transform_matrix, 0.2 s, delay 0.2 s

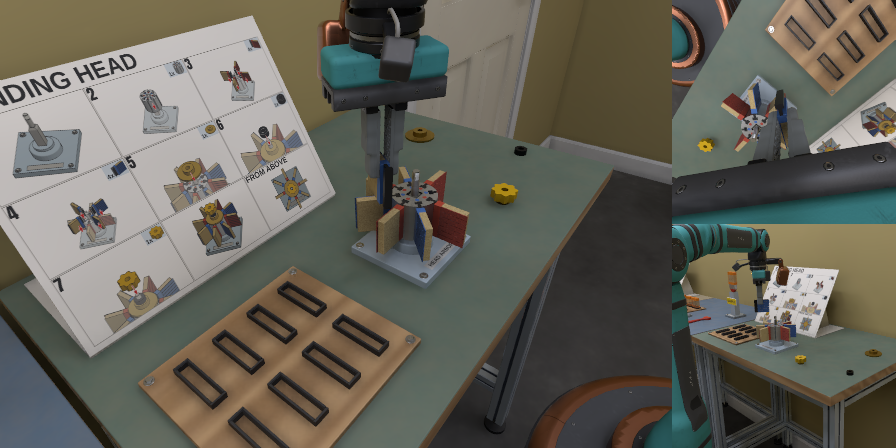R 364 419 173, 0 1 -100, 19 98 0, 10. Camera -6 640 408, 74 -33 -59, -43 -90 -4
matrix: -0.982 0.188 -0.003 0.364 0.188 0.982 0.005 0.419 0.004 0.004 -1.000 0.173; gripper: 0.010

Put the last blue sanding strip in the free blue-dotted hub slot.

matrix: -0.373 0.928 0.003 0.378 0.928 0.373 -0.001 0.354 -0.002 0.002 -1.000 0.190; gripper: 0.000
